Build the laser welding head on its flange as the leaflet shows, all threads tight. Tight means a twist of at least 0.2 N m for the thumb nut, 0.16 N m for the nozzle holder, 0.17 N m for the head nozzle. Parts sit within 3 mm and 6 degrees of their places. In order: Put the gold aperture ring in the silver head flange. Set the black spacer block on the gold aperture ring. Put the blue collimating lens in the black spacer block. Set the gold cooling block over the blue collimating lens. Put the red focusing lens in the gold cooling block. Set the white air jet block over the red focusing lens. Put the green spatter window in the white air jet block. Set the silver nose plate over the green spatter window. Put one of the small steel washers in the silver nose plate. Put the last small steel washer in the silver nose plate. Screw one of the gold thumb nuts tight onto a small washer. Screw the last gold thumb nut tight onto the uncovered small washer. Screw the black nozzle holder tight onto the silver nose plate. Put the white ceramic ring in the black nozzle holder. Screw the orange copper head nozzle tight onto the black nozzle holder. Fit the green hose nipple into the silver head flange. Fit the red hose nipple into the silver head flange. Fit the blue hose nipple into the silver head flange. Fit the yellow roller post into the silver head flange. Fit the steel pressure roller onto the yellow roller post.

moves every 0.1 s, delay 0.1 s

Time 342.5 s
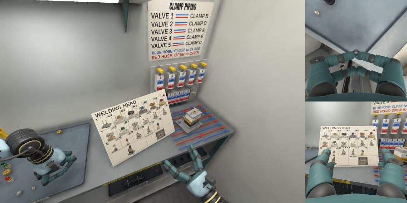C538 R529615301449493586586500551111t519434631i519566631m481566631r481434631e594605188 L405631292500600500556500583005t519510609i519490609m481494608r481507607e377543230

L497508499
L496509498500501500500
L496509498
L496508498
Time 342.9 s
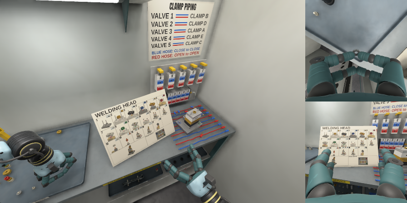C538 R529615301449493586586500551111t519434631i519566631m481566631r481434631e594605188 L404634292500600500557500582005t519510609i519490609m481494608r481507607e377544230

L496508499500501500500
L496508499
L496509499500501500500
L496508498e499504500
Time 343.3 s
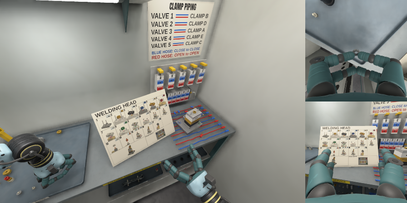C538 R529615301449493586586500551111t519434631i519566631m481566631r481434631e594605188 L402637292500600500557500582005t519510609i519490609m481494608r481507607e377544231

L496507498500501501500t500497498r500497499
L496506498
L495506498501501500500
L495506498501501500500
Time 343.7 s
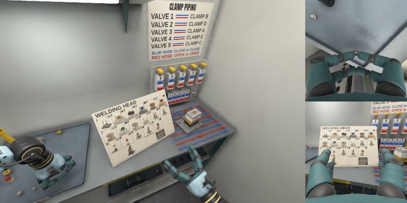C538 R529616301449493586586500551111t519434631i519566631m481566631r481434631e594605188 L401640291500600500558500581005t519510609i519489609m481494608r481506608e377545231

L495506498500502500500
L495506497
L494506497500502500500
L493506497
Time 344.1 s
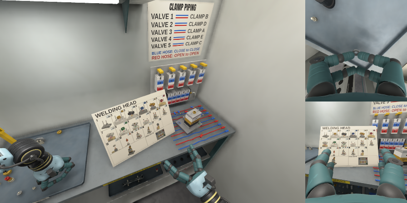C538 R529616301449493586586500551111t519434631i519566631m481566631r481434631e594605188 L399642291500600500560500580005t519510609i519489609m481494608r481506608e377545231

L493505496500502500500
L493504496
L492503496500502500500
L492503496
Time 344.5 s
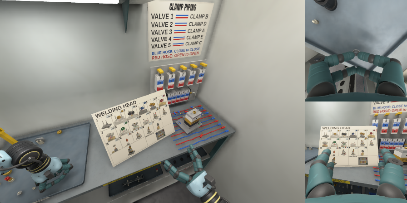C538 R529616301449493586586500551111t519434631i519566631m481566631r481434631e594605188 L396644290500600500561500579005t519510609i519489609m481494608r481506608e377545231

L492503497500502501500
L492503496500502501500
L492503497500502500500
L492503497500502500500
